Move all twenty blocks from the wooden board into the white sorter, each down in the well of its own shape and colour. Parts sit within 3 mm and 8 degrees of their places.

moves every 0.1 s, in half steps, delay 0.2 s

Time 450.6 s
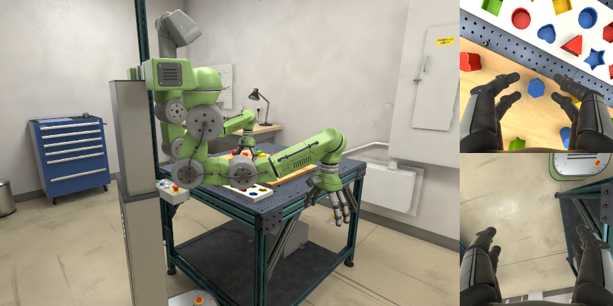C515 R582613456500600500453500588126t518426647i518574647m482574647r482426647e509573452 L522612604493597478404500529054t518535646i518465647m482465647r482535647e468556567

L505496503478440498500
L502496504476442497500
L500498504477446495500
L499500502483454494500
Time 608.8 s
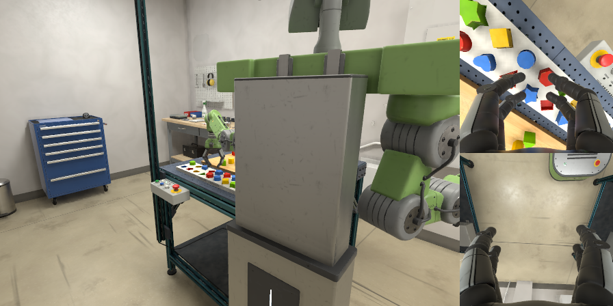C515 R694612424500600500427500568126t518426647i518574647m482574647r482426647e629574397 L477611593499600495401500514036t519526647i518474647m482474647r482526646e504562525

B476517481
B480513485
B485510488
B490508492
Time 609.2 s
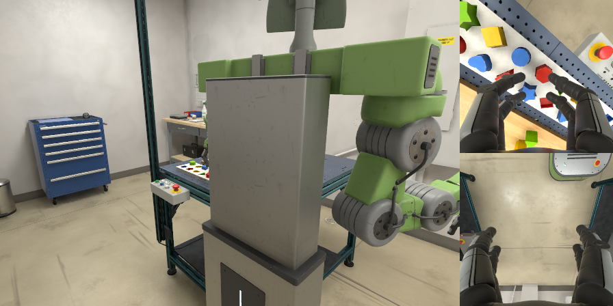C515 R680612412500600500432500573126t518426647i518574647m482574647r482426647e611574388 L475611595499600495402500521036t519526647i518474647m482474647r482526646e496562525

B495504496
B498502498
B497504497
B494510493
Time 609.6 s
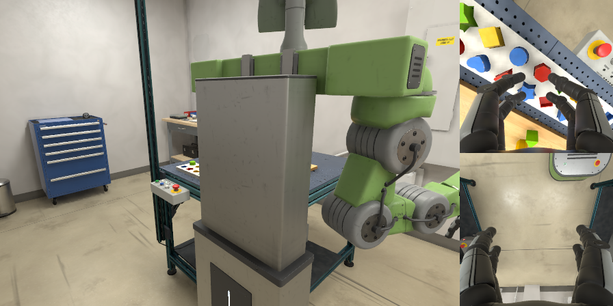C515 R676612409500600500433500574126t518426647i518574647m482574647r482426647e607574386 L475611596499600495403500522036t519526647i518474647m482474647r482526646e495562525

B490516489
B486521486
B482526484
B479531480
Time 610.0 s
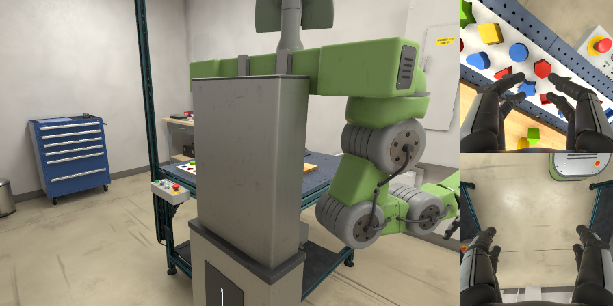C515 R672613407499600500435500576126t518426647i518574647m482574647r482426647e602574386 L475610598498600495403499525036t519526647i518474647m482474647r482526646e493562527

B477535477
B475540474
B472544471
B470548469
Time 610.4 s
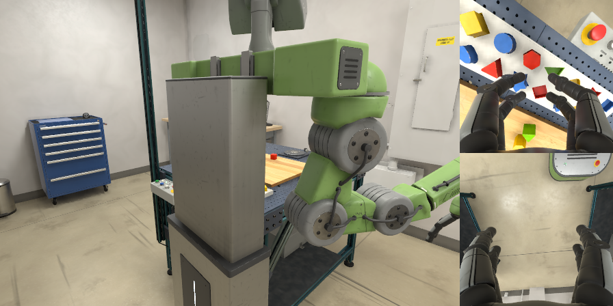C515 R655613402500600500439500580126t518426647i518574647m482574647r482426647e587574386 L470611606498600495405500530036t519526647i518474647m482474647r482526646e485562533

B467551467
B465555464
B464557463
B463560461
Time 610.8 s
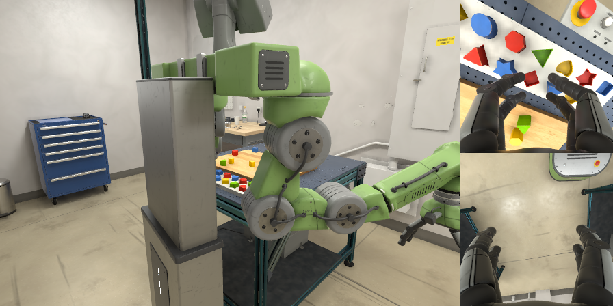C515 R628613397500600500448500586126t518426647i518574647m482574647r482426647e555574389 L466611620498600495409500541036t519526647i518474647m482474647r482526646e472562547

B462561460
B461562459
B461563459
B460564459
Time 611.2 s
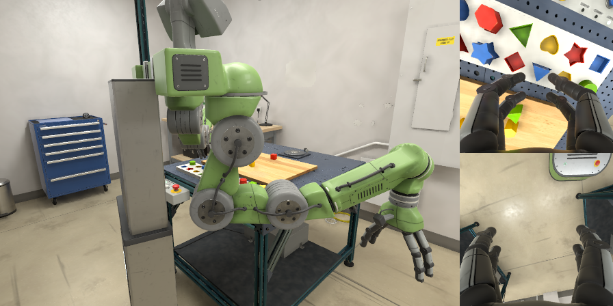C515 R597613395500600500459500591126t518426647i518574647m482574647r482426647e524574395 L463611635497600495414500551036t519526647i518474647m482474647r482526646e460562562

B460564459
B461562460
B462561460
B462560461
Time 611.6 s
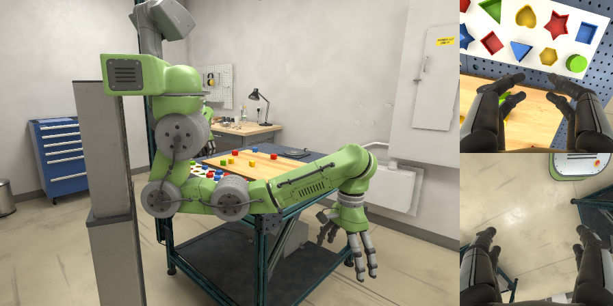C515 R566612397500600500470500595126t518426647i518574647m482574647r482426647e493574405 L461611651497600496421500561036t519526647i518474647m482474647r482526646e450562579

B463558462
B465555464
B467553466
B469549468
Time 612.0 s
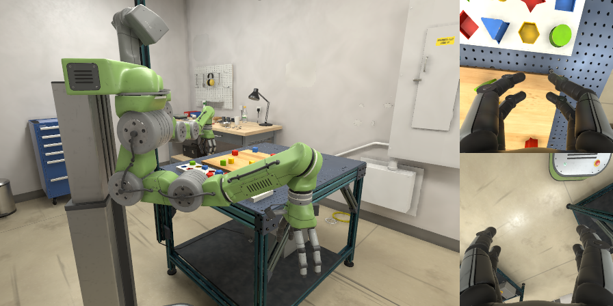C515 R537613401500600500481500598126t518426647i518574647m482574647r482426647e466574418 L462611666496600496428500570036t519526647i518474647m482474647r482526646e442562596

B471545470
B473542473
B476537476
B479533478
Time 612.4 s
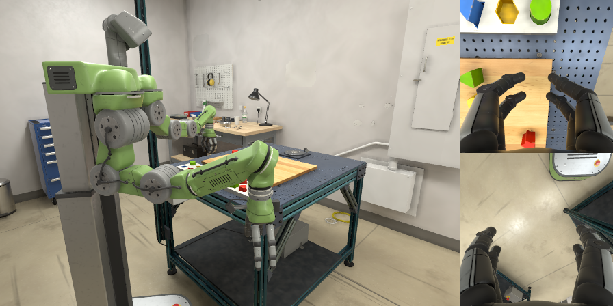C515 R517613407500600500489500599126t518426647i518574647m482574647r482426647e450574428 L464611677496600496434500575036t519526647i518474647m482474647r482526646e439562606

B482528481
B485523485
B489517489
B492512492
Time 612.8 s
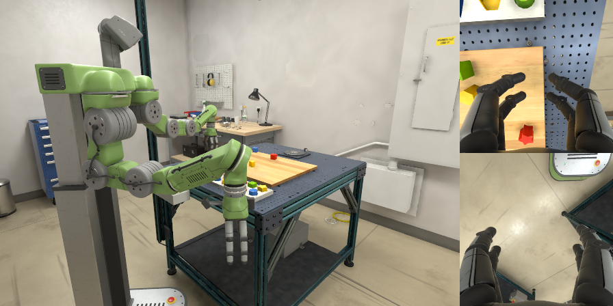C515 R501612413500600500496500600126t518426647i518574647m482574647r482426647e433574439 L465611685496600497439500579036t519526647i518474647m482474647r482526646e436562618

B495506496
hold
hold
hold
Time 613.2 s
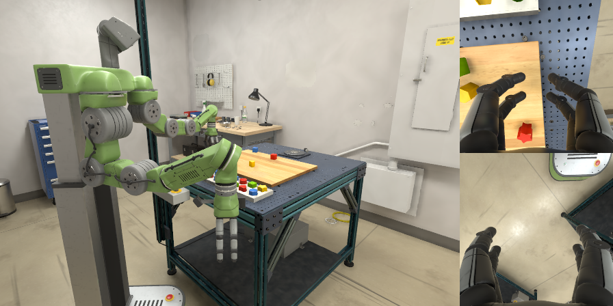C515 R497613414500600500497500600126t518426647i518574647m482574647r482426647e430574442 L466611687496600497440500580036t519526647i518474647m482474647r482526646e435562621

hold
hold
hold
hold
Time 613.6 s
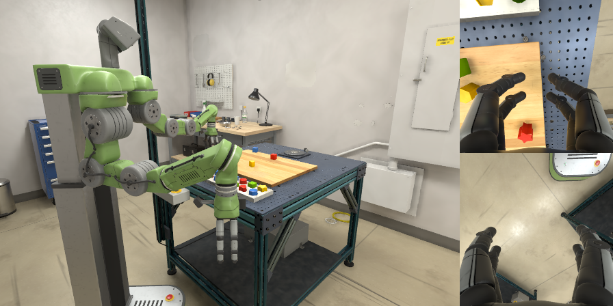C515 R497613414500600500497500600126t518426647i518574647m482574647r482426647e430574442 L466611687495600497440500580036t519526647i518474647m482474647r482526646e435562621

hold
hold
L499498497500498500500
L501498496500494500500
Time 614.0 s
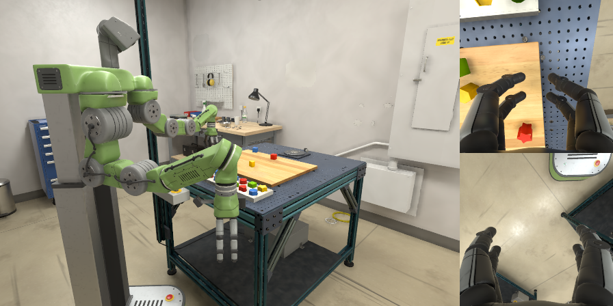C515 R497613414500600500497500600126t518426647i518574647m482574647r482426647e430574442 L466611687496600497440500580036t519526647i518474647m482474647r482526646e435562621

L507498490499484502500
L514498483498472503500t500502500i500498500m500497500r500503500
L521498475495456504500t500507500i500492500m500492500r500508500
L528498468493444503500t500507500i500493500
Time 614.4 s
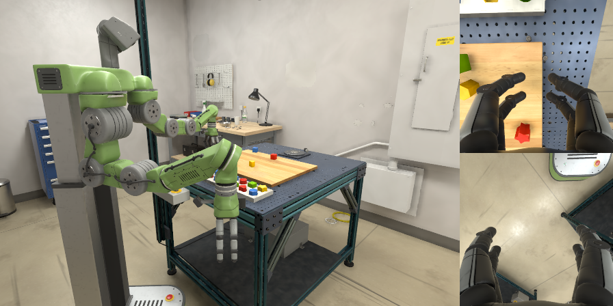C515 R497613414500600500497500600126t518426647i518574647m482574647r482426647e430574442 L467611686495600496434500575036t519526647i518474647m482474647r482526646e435562621

L534498467492436504500
L536498464492432504500
L537498462492432502500
L537498462490432501500
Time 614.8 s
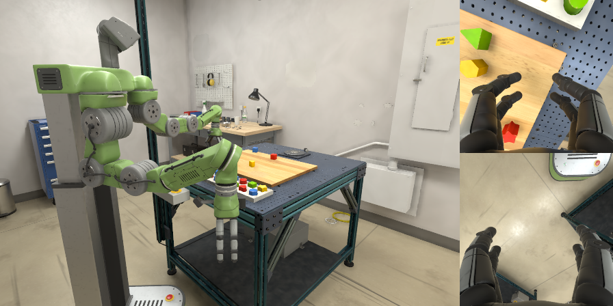C515 R497613414500600500497500600126t518426647i518574647m482574647r482426647e430574442 L475611679495599488406500535050t519533647i518467647m482467647r482533646e440556619

L539498463490432501500
L540496464491430499500e507490490
L540498464491430496500e505510489
L540498464491432496500e503520485
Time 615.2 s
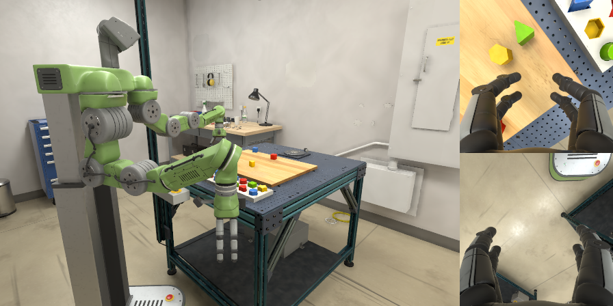C515 R497613414500600500497500600126t518426647i518574647m482574647r482426647e430574442 L483611672501598481400500492050t519533647i518467647m482467647r482533646e441552618

L542498465492432495500
L541496467493432493500
L541498467491432492500
L541498470491432492500
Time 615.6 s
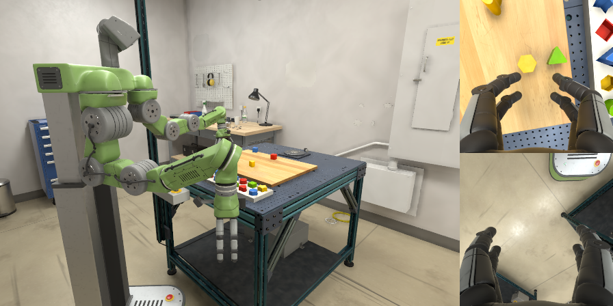C515 R497613414500600500497500600126t518426647i518574647m482574647r482426647e430574442 L492611665514597479417500444051t519533647i518467647m482466647r482533646e441555614

L536498474493440493500
L531500478497450493500
L521502483499464494500
L512504489498478496500
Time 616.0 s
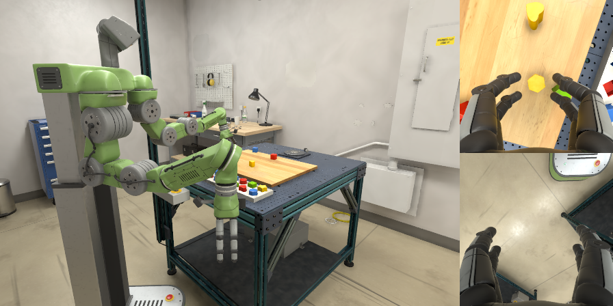C515 R497613414500600500497500600126t518426647i518574647m482574647r482426647e430574442 L501611659528595484451500413051t519533647i518467647m482466647r482533646e439559607

hold
hold
L498500499500500500500
hold
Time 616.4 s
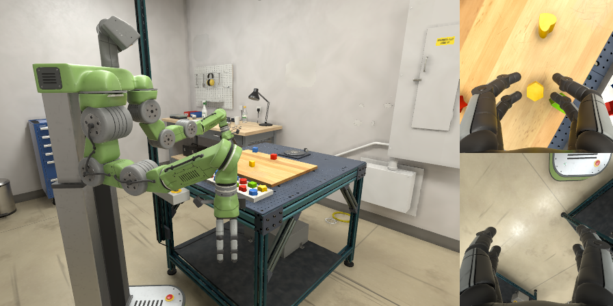C515 R497613414500600500497500600126t518426647i518574647m482574647r482426647e430574442 L504612658532594488464500407051t519533647i518467647m482466647r482533646e439562604

hold
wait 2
L498508496501500498500
L498520496
L499526497
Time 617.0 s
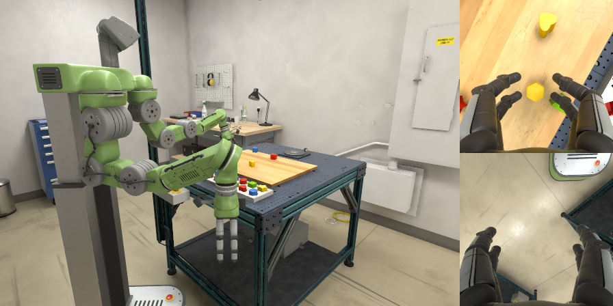C515 R497613414500600500497500600126t518426647i518574647m482574647r482426647e430574442 L504612658532594488464500407051t519533647i518467647m482466647r482533646e439562604

L498524499
L498518499
L498512499t500497500i500503500m500503500r500497500
L498506499t500491500i500509500m500508500r500492500
